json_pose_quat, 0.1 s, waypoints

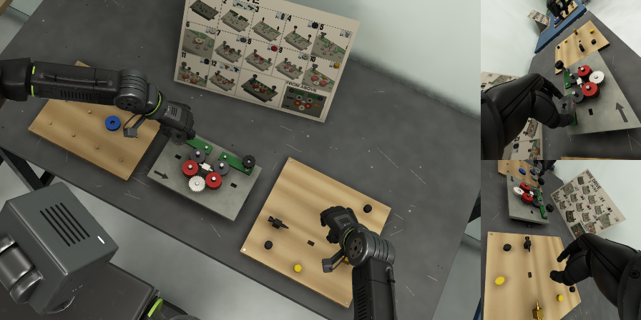R 450 -363 147, -1 0 -100, 71 70 -1, 11, tips 13 23 104, 13 56 106, 5 36 63, -8 34 55, -18 33 50. L 498 39 127, 0 -2 -100, -36 93 -2, 21, tips 13 -16 105, 13 -61 105, 5 -38 53, -8 -35 47, -19 -35 42. Base. Camera 34 -251 1396, 35 10 -93, 46 -89 8
{"right": {"position": [0.450, -0.363, 0.147], "rotation": [0.002, -0.385, -0.923, 0.002], "gripper": 0.011, "thumb": [0.013, 0.023, 0.104], "index": [0.013, 0.056, 0.106], "middle": [0.005, 0.036, 0.063], "ring": [-0.008, 0.034, 0.055], "little": [-0.018, 0.033, 0.050]}, "left": {"position": [0.498, 0.039, 0.127], "rotation": [0.000, 0.181, -0.983, 0.009], "gripper": 0.021, "thumb": [0.013, -0.016, 0.105], "index": [0.013, -0.061, 0.105], "middle": [0.005, -0.038, 0.053], "ring": [-0.008, -0.035, 0.047], "little": [-0.019, -0.035, 0.042]}, "base": [0.000, 0.000, 0.000]}

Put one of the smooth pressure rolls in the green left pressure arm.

{"right": {"position": [0.449, -0.363, 0.147], "thumb": [0.012, 0.023, 0.104], "middle": [0.006, 0.036, 0.061]}, "left": {"position": [0.500, -0.011, 0.109], "rotation": [0.001, 0.168, -0.986, 0.013], "gripper": 0.006, "thumb": [0.014, -0.030, 0.102], "index": [0.015, -0.047, 0.102], "ring": [-0.008, -0.035, 0.048], "little": [-0.018, -0.034, 0.043]}}
